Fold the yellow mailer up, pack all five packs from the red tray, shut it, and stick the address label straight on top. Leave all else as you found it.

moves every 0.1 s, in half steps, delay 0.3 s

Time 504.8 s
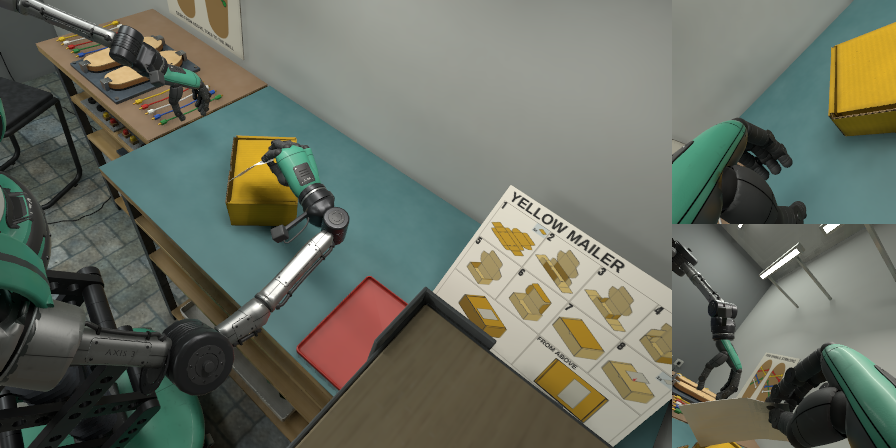C550 R481655426449547572474411539000t516538624i525547624m505551625r487548622l472549609e463661320 L426672482501600500419501441037t515480624i521428625m504427625r488427622l473425609e322600468

Lt500497500i500502500m500502500
Lt500501500i500498500m500501500
L497500501
L497500501m500499500
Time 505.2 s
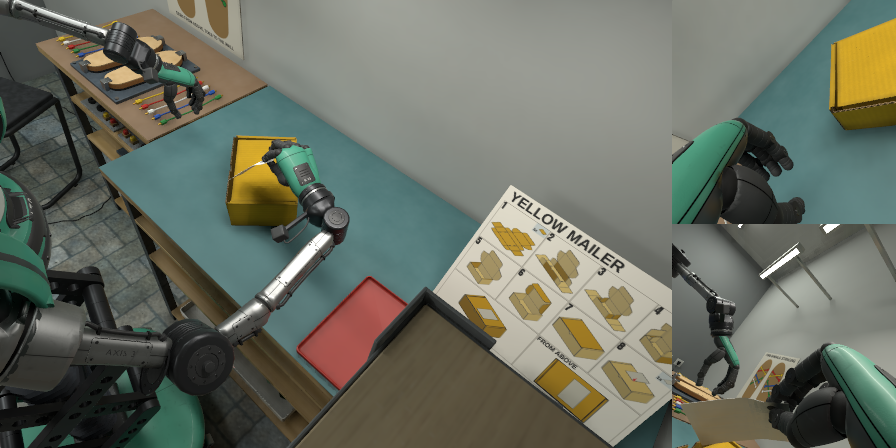C550 R481655426449547573474412539000t516538624i524547624m505551625r487548622l472549609e463661320 L423671481500600500419500441030t515476624i521432625m504430625r488430622l472427609e320603467

hold
hold
hold
Rt505518493 L499498504
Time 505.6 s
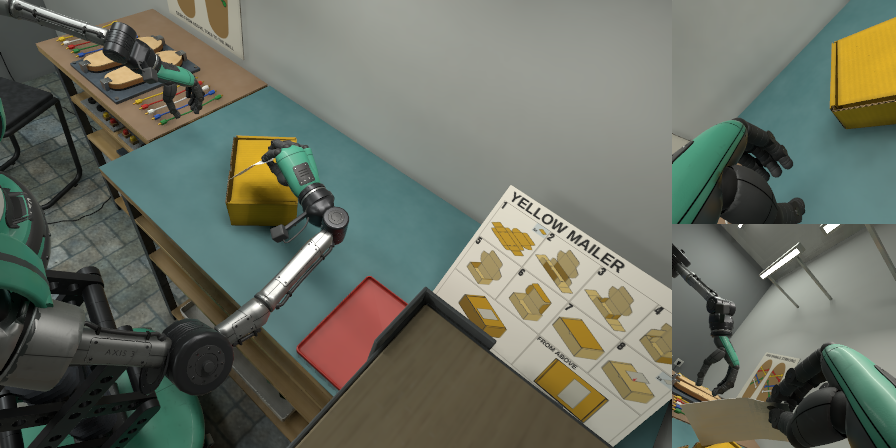C550 R481655426449547572474412539000t516538624i524547624m505551625r487548622l472549609e463661320 L423671482500600500419500441031t515477624i521430625m504431625r488430622l472427609e319603467

L496496516501500498500
L495494530501498496500
L492494544499496496500
L490494556499498496500
L489496564500500494500
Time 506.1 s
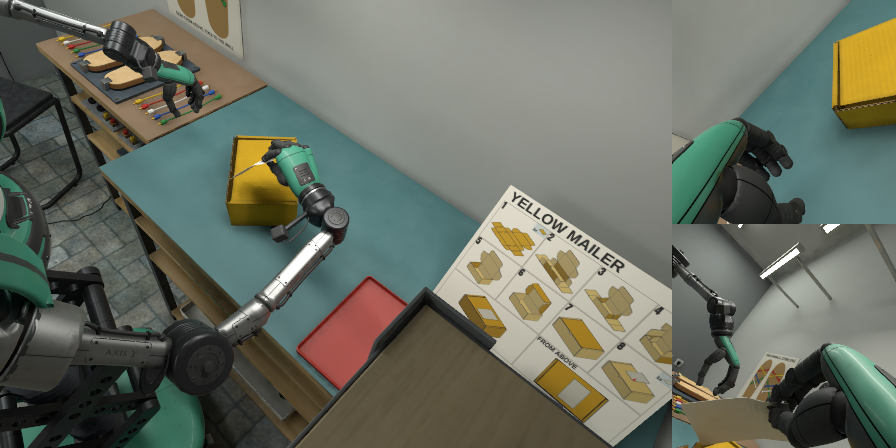C550 R481655426449547573474412539000t516538624i524547624m505551625r487548622l472549609e463661320 L422670483501600500419500441032t515477624i521430625m504430625r488430622l472427609e318604467

L493500566499500491500e492558499
L501508562497504490500e501566498
L509516557497508490500e510572502
L525520548497512490500e526578503
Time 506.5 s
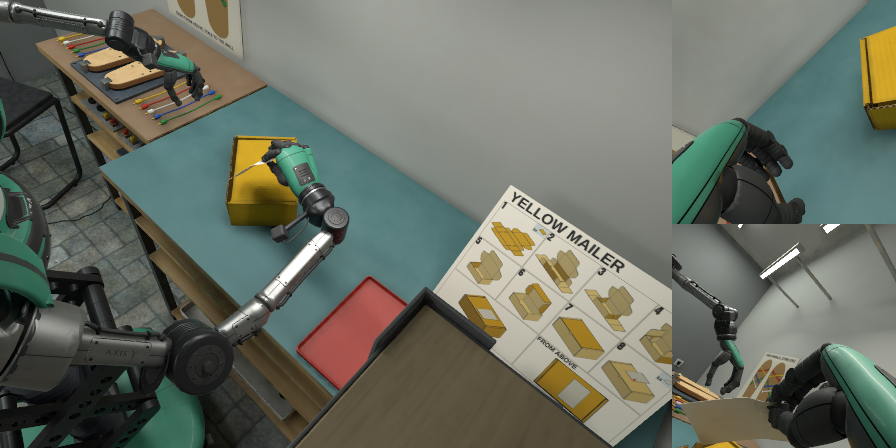C550 R481655426449547573474412539000t516538624i524547624m505551625r487548622l472549609e463661320 L421669495504600500420503440032t515477624i521430625m504430625r488430622l472427609e315612467

L540524536497518490500e541574504
Rt506518492i495489494 L556524521498524489500e555564507
L573524505502528488500e566558507
L587514496504530489500e574548506
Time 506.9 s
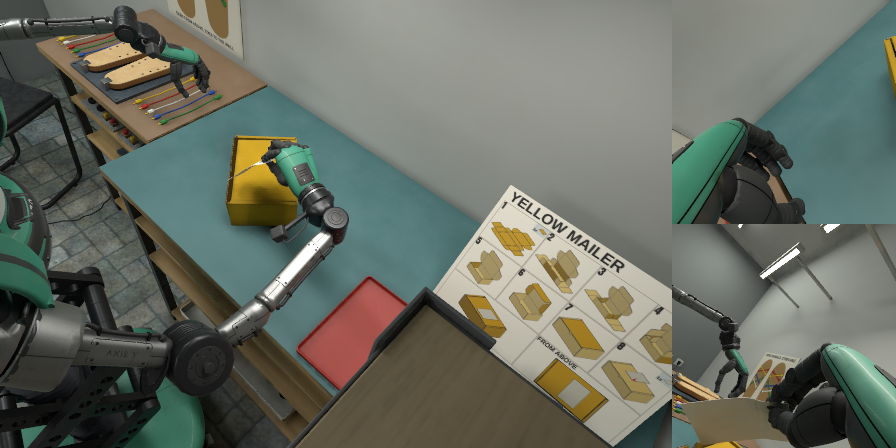C550 R481655426449547572474412539000t516538624i524547624m505551625r487548622l472549609e463662319 L423672507511599496417507444032t515477624i521430625m504430625r488430622l472427609e318628467

L595504484508532490500e581534506
L598496476510532489500e581524504
L596488471512532490500e580512504
L588482470514530492500e574502502
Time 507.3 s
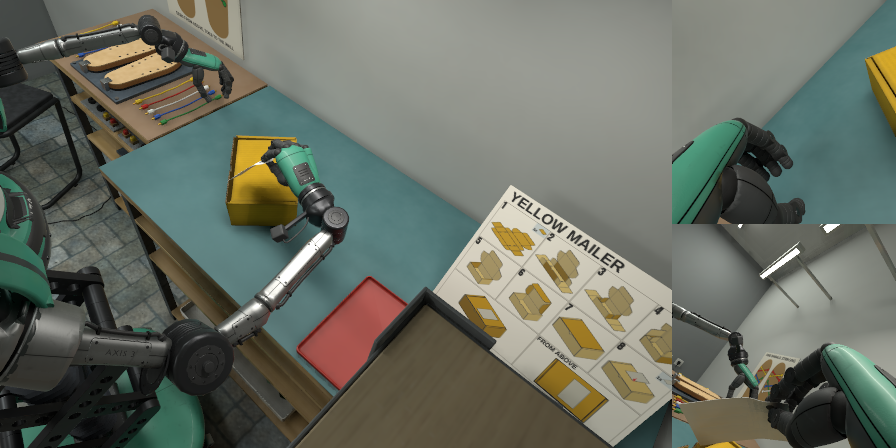C550 R481655426449547573474412539000t517538623i525547624m505551625r487548622l472549609e463661320 L439677509518598493408514462032t515477624i521430625m504430625r488430622l472427609e332641468

L576480473514526492500e564496500
L562480476511520493500e549494499
L545484480510516495500e537494499
L528488487507510498500e522496497
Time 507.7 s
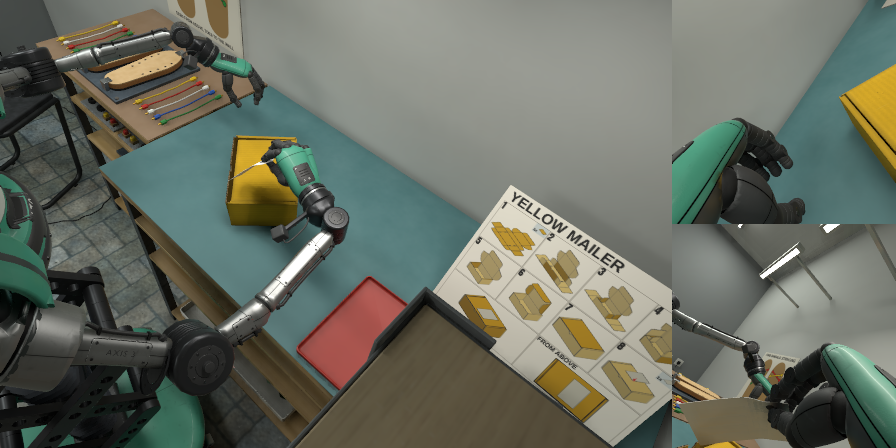C550 R481655426449547572474412539000t517538623i525547624m505551625r487548622l472549609e463662320 L460675503523597496403522487032t515477624i521430625m504430625r488430622l472427609e350644469

L511492493503504499500e509496499
hold
hold
hold
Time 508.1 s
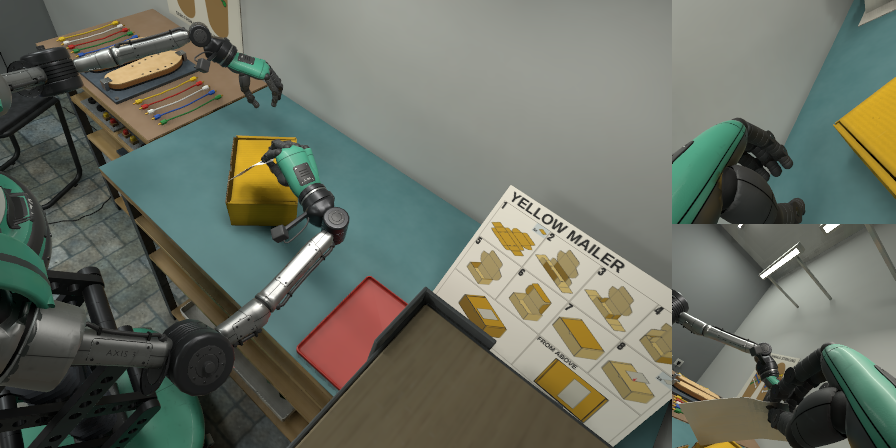C550 R481655426449547572474412539000t517538623i525547624m505551625r487548622l472549609e463662320 L470671499525597500403525501032t515477624i521430625m504430625r488430622l472427609e359642468

hold
Rt506519493i494489494
L500500500
L503500499
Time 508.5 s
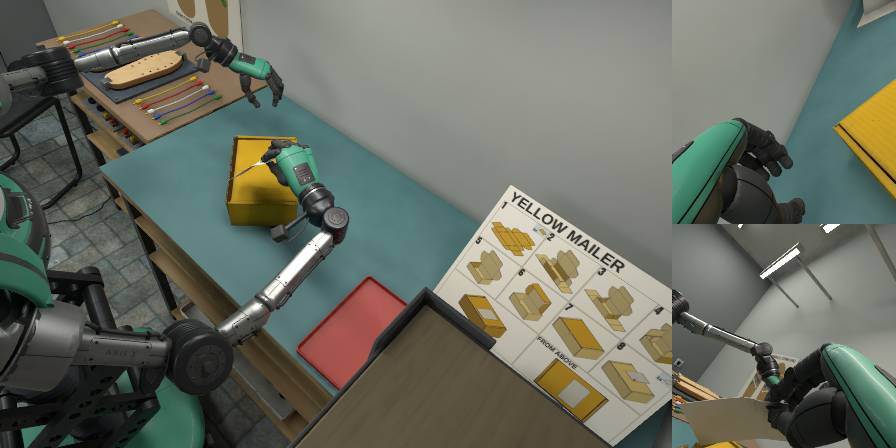C550 R481655426449547572474412539000t517538623i525547624m505551625r487548622l472549609e463661320 L470671499526597499403526501032t515477624i521430625m504430625r488430622l472427609e359642468

hold
hold
L503504497
L520534482
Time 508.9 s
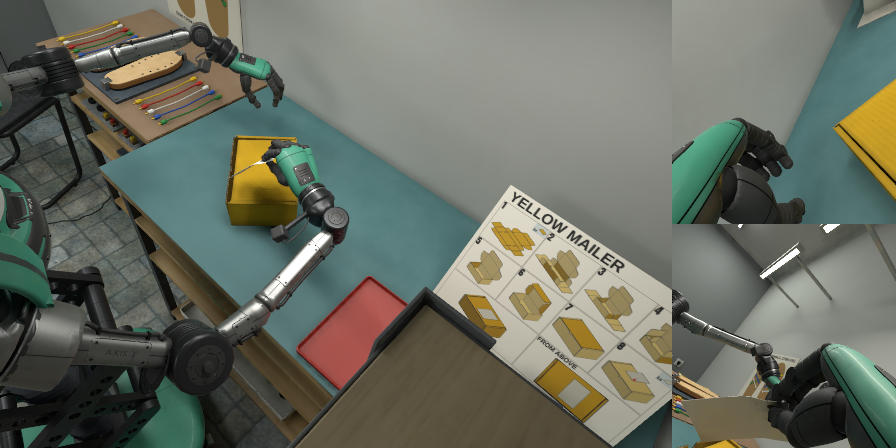C550 R481655426449547572474412539000t517539624i524548624m505550625r487548622l472549609e463661320 L471671498526597499403526501032t515477624i521430625m504430625r488430622l472427609e359642468

L536568464
L539582457
L530574460
L518558464
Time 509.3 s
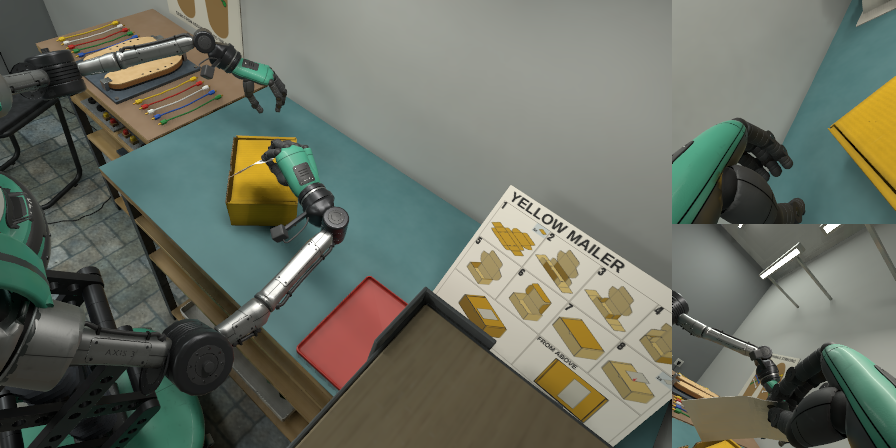C550 R481655426449547572474412539000t517539624i524548624m505550625r487548622l472549609e463661320 L474676496526597499403526501032t515477624i521430625m504430625r488430622l472427609e360643468

L511540470
L510520472501504498500
L515508471501508498500
L523502472500510500500
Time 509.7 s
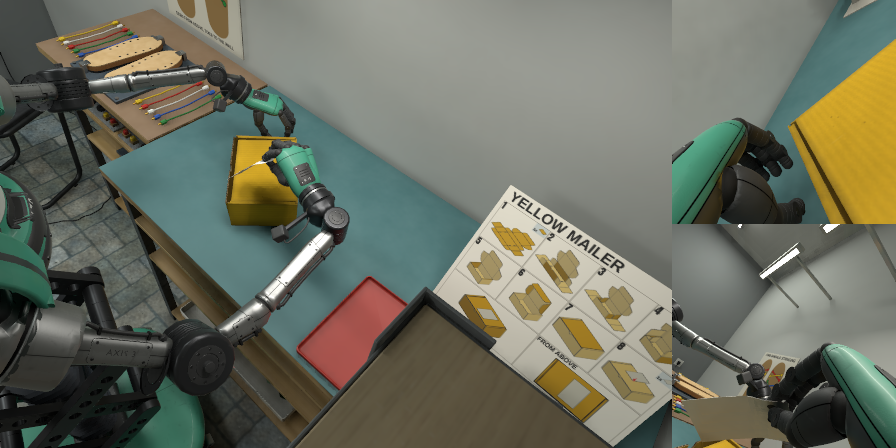C550 R481655426449547572474412539000t517539624i524548624m505550625r487548622l472549609e463661320 L479690488525597499403525501032t515477624i521430625m504430625r488430622l472427609e364650464

L530502471500512500500
L530504471500514500500
L526502469500516500500i500501500
L524500470502514501500
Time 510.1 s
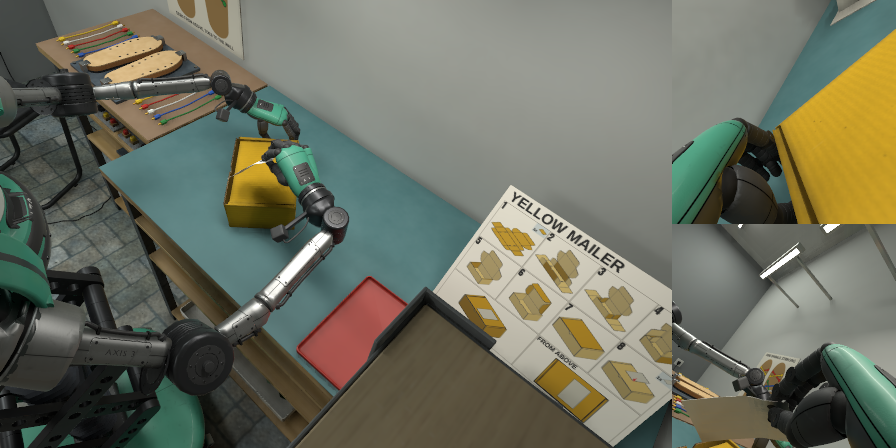C550 R481655426449547572474412539000t517539624i524548624m505550625r487548622l472549609e463661320 L483693481526597498404526507032t515477624i521430625m504430625r488430622l472427609e367652462

L521498472500514500500
L519498473500512500500
L518498475501510498500
L516500478500510500500
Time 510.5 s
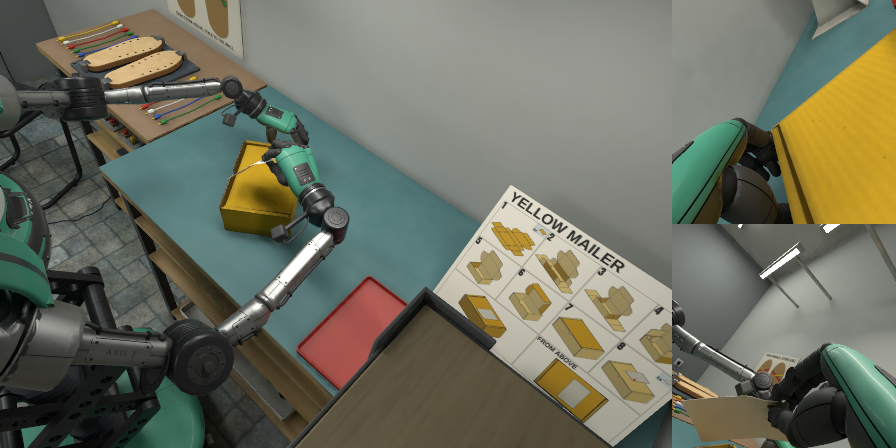C550 R481655426449547572474412539000t517539624i524548624m505550625r487548622l472549609e463661320 L489694475525597496405526517031t515477624i521431625m504430625r488430622l472427609e374652459

L514500484500510500500i501499500
L508500490
hold
hold
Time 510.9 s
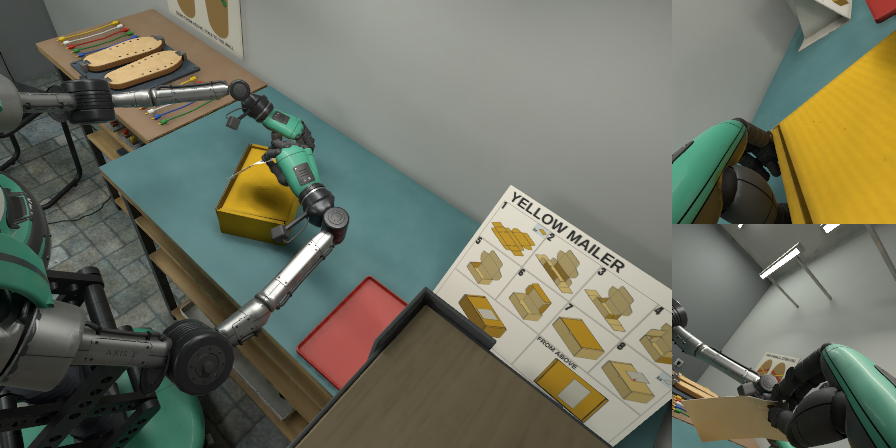C550 R481655426449547572474412539000t517539624i524548624m505550625r487548622l472549609e463661320 L493694470525597493407526525031t515477624i521431625m504430625r488430622l472427609e379652457

hold
R503510510500504500500 L499472515t500495500i500506500m500505500r500506500l500506500
R506520519500510500500 L496446524t500489500i499511500m500511500l500511500e498472518
R507522522500510500500 L486434514501496504500t500495499i499502499m500501499l500506500
R506520517500508500500 L476438496502490511500t501487497i499506498m500503499r500506500l500505500
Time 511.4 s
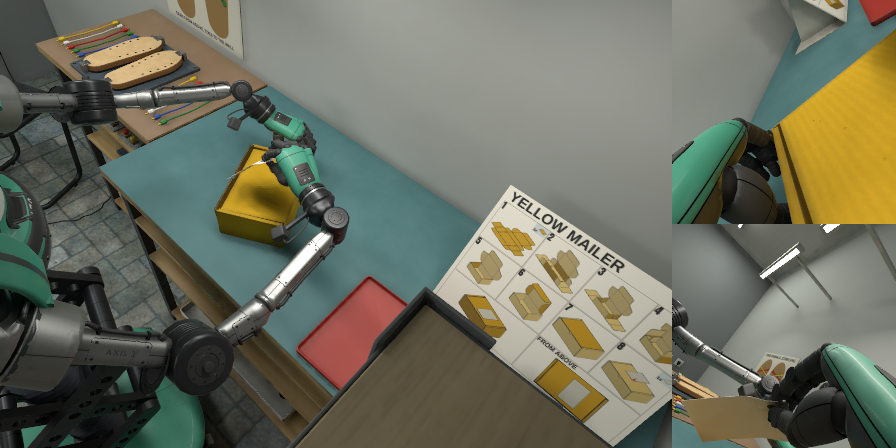C550 R481655426449547572474412539000t517539624i524548624m505550625r487548622l472549609e463661320 L493694469525597493407526526032t515477624i522430625m504430625r488430622l472427609e380652456

R505518515500508500500 L473440486502488513500t500498500i500503500m500503500
R504518512500508500500 L472444479502488511500i500502501m500504501
R510524502 L467454467502488511500t499502502i500501501m500503501
R517530489501502498500 L460470453502488513500t500494498i500503499m500501499
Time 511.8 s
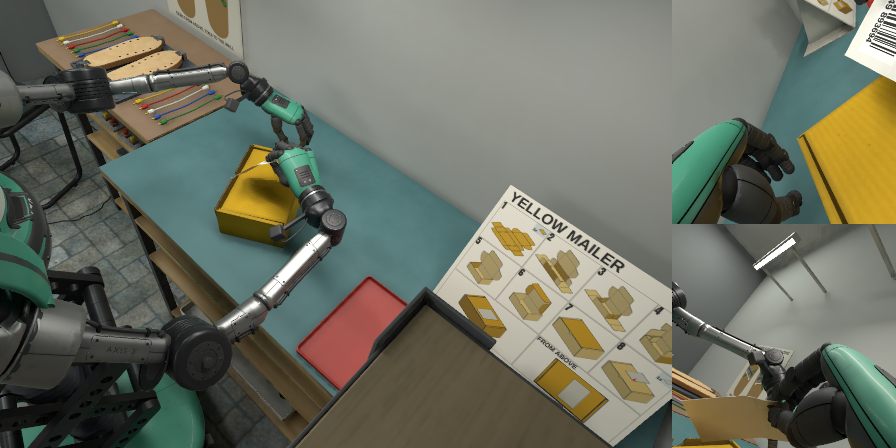C550 R482659430453547575477411540000t517539624i524548624m505550625r487548622l472549609e461663322 L491683472523597494406524524018t515469624i521436625m504436625r488435622l472436609e377646461

R516530480 L459482444502490513500t500499500i500501500m500501500
R512528479 L461488443500490511500
R511528481 L467490452501492509500
R508530484 L475490463501494509500
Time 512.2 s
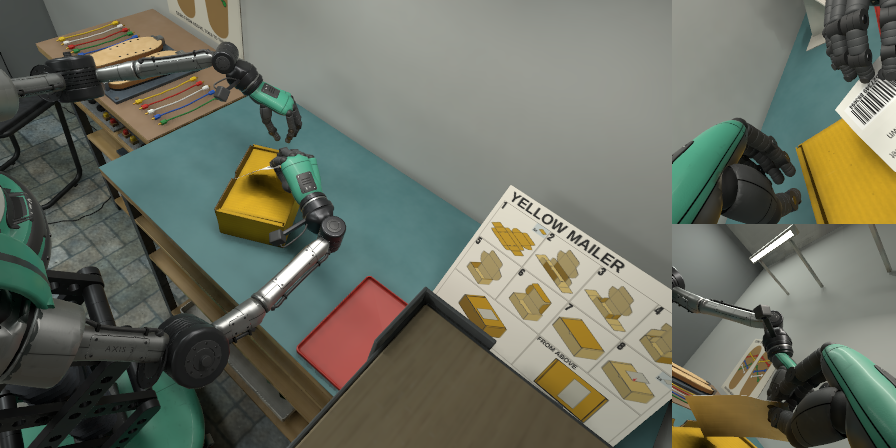C550 R485665431457547577478412541000t517539624i524548624m505550625r487548622l472549609e460664323 L483672465514599498402514515010t515465624i521440625m504440625r488440622l472438609e371643465

R506530485 L488494481
R505530487
R504528489
R500524489
